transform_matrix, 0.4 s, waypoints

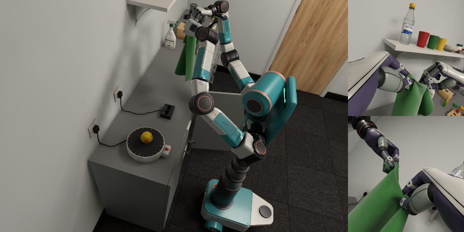R 519 -367 1436, 45 52 -73, 48 55 68, 0, tips 15 38 122, 25 49 119, 7 50 124, -8 29 65, -17 31 56. L 499 -279 1475, 7 -85 -52, -95 10 -29, 0, tips 18 -48 122, 22 -59 122, 5 -43 121, -12 -48 119, -28 -50 106. Camera 303 941 2086, 13 -66 -74, -95 -28 9
right matrix: -0.752 0.482 0.450 0.519 0.659 0.547 0.516 -0.367 0.003 0.684 -0.729 1.436; gripper: 0.000; thumb: 0.015 0.038 0.122; index: 0.025 0.049 0.119; middle: 0.007 0.050 0.124; ring: -0.008 0.029 0.065; little: -0.017 0.031 0.056
left matrix: -0.299 -0.952 0.068 0.499 -0.511 0.099 -0.854 -0.279 0.806 -0.290 -0.516 1.475; gripper: 0.000; thumb: 0.018 -0.048 0.122; index: 0.022 -0.059 0.122; middle: 0.005 -0.043 0.121; ring: -0.012 -0.048 0.119; little: -0.028 -0.050 0.106

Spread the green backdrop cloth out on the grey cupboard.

right matrix: -0.752 0.481 0.450 0.519 0.659 0.547 0.516 -0.367 0.002 0.685 -0.729 1.436; gripper: 0.039; thumb: 0.015 0.020 0.121; index: 0.023 0.075 0.123; middle: 0.006 0.074 0.123; ring: -0.009 0.031 0.078; little: -0.017 0.032 0.069
left matrix: -0.299 -0.952 0.069 0.499 -0.510 0.099 -0.855 -0.278 0.806 -0.291 -0.515 1.475; thumb: 0.022 -0.088 0.091; index: 0.019 -0.032 0.110; middle: 0.005 -0.035 0.116
